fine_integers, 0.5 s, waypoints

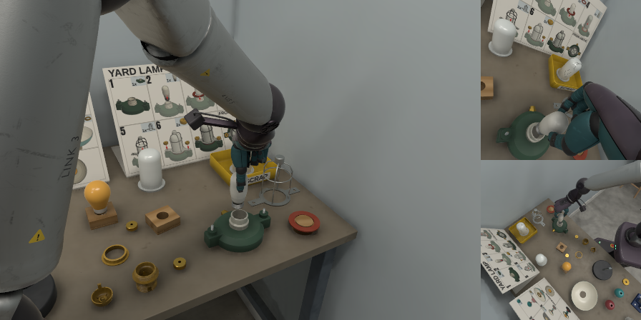R 559 2 152, 0 0 -100, 87 50 0, 18, tips 15 23 124, 15 67 126, 6 45 63, -10 43 56, -22 41 51. Camera 6 -278 558, 77 39 -50, 48 -87 6
55877,167,15198,-15698,-27208,-82,1796,1482,2277,12412,1540,6677,12560,640,4469,6313,-1001,4292,5570,-2181,4139,5069

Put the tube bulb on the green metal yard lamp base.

56095,-345,14250,-15702,-27215,-65,284,1575,3397,12243,1696,5474,12266,641,4478,6317,-1033,4236,5592,-2131,4101,5135
